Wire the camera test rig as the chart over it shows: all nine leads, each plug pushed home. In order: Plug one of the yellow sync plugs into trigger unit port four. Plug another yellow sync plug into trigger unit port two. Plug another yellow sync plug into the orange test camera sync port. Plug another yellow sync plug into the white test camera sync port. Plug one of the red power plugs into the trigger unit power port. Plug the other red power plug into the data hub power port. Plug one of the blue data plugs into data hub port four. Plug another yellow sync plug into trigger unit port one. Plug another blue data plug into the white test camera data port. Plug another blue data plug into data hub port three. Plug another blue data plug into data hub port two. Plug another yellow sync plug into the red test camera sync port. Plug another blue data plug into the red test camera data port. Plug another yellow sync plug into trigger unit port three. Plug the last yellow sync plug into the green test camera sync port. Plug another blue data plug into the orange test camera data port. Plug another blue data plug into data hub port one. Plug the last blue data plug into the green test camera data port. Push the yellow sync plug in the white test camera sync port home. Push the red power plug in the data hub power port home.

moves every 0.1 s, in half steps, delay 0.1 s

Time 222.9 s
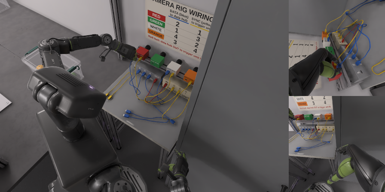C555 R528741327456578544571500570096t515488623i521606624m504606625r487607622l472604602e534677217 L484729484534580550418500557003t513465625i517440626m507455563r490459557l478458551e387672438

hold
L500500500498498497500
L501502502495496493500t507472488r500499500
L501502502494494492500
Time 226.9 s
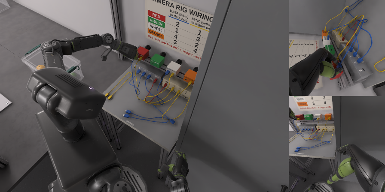C555 R528741327456578544571500570096t515488623i521606624m504606625r487607622l472604602e534677217 L485730487536578552419499559002t516465625i516439626m507455563r490457556l478458551e389675439

L505498528502506499500
L506498525
L504496524
L503498522503498498500
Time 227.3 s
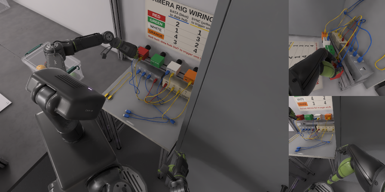C555 R528741326456578545571500570096t515488623i521606624m504606625r487607622l472604602e534677217 L486730488538578549422499562002t518464624i515439626m507455563r490457556l478458551e391678440

hold
L504500519
L502500506503488500500
L501502494503482500500
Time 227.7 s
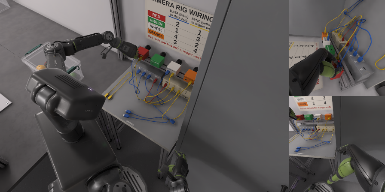C555 R528741326456578545571500570096t515488623i521606624m504606625r487607622l472604602e534677217 L486730489538578550422499562002t518464624i515439626m507455563r490457556l478458551e391678440

L501502494502486499500
hold
Lt504467484
hold
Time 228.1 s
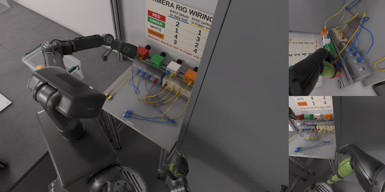C555 R528741327456578544571500570096t515488623i521606624m504606625r487607622l472604602e534677217 L486730488534577553417498556002t516464625i515439626m507455563r490457556l478458551e389675439

Lt503474489i505526489
Lt501491497i502509497
Lt500501500i500499500
Lt500503500i500497500
Lt500504500i499495500
Lt499508499i499493499m500502503r500501502l500501504
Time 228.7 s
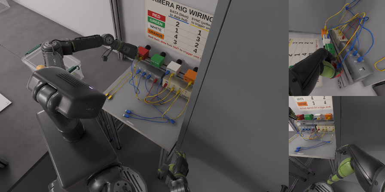C555 R528741327456578544571500570096t515488623i521606624m504606625r487607622l472604602e534677217 L486730488534577554417498556006t516467625i516437626m507455563r490457556l478458551e389675439

L500500497i499493499m500503505r500502506l500501503
Lt499504500i499493500m499500506r500501504l501502506
L501498494t499500500m499500504l500500503
L496494488t500499500r500500502l500500503
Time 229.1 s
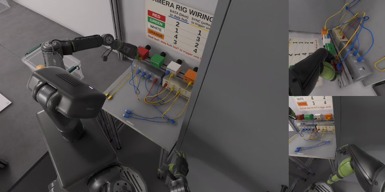C555 R528741327456578544571500570096t515488623i521606624m504606625r487607622l472604602e534677217 L486730488534577554417499555013t515474624i515434625m507457567r490459561l478460555e389675439

L492486479i500495501m500500502l500500502
L480478468500496500500m500500502r500500502
L467472457500490500500m500500502r500500502
L452472448498478501500i500502500m500500502r500500502l500500501
